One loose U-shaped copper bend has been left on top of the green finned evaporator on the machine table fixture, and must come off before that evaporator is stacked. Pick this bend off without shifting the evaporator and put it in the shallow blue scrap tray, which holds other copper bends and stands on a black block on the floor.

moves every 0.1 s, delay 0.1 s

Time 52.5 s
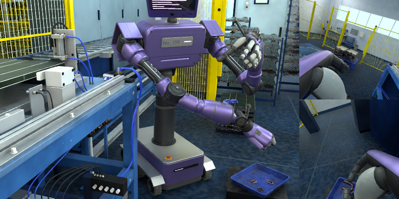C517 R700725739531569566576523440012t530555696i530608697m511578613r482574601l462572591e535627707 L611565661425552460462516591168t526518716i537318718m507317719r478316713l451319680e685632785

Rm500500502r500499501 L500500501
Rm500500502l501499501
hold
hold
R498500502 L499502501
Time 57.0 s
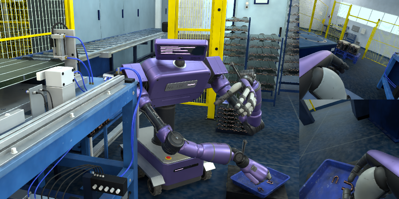C517 R700792739531569565576523440012t529554696i530608697m511578612r483574600l462572591e536701688 L611631661425552460462515591168t526518716i537318718m507317719r478316713l451319680e690703769

R503503506489494498500t501504498i501497499m500500501r499500500e506507514
R503505507486494499500t501505498i501496499m500501498r499501498l501501499
R504505507485493499500t501506498m500501497r499501497l500501498
R504504507485492499500i500495498m500501497r500501497l500501498e511502515
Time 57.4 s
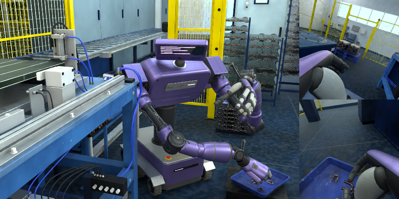C517 R701794740527578556582512444012t529555696i531608697m511578614r482574601l462572592e538702692 L611631661425553460462515591168t526518716i537318718m507317719r478316713l451319680e690703769

R504505508486492500500t501507498i501494498r500501498l500501498e510505519
R504507507486493500500m500500498
R505508506487492500500i501494498r500501499
R504510506487492501500m500500499e514500518
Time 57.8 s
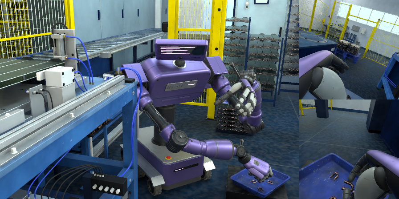C517 R703798742521589540588501453012t529555696i531607697m511579610r482575599l461573589e543702697 L611631661425552460462515591168t526518716i537318718m507317719r478316713l451319680e690703769

R503513506488492501500e512505523
R502517506490494501500e512504522
R502520503494497501500e510505522
R500522502497499500500e504513524
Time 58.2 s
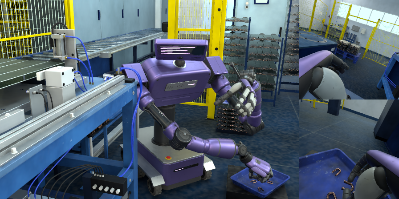C517 R705804743514595526594496465012t529555696i530607697m511579610r483575598l461573589e549701704 L611631661425552460462515591168t526518716i537318718m507317719r478316713l451319680e690703769

R499520501498500499500e499516523
R499515501e499512519
R499511501e501507514
R499507500e501505510
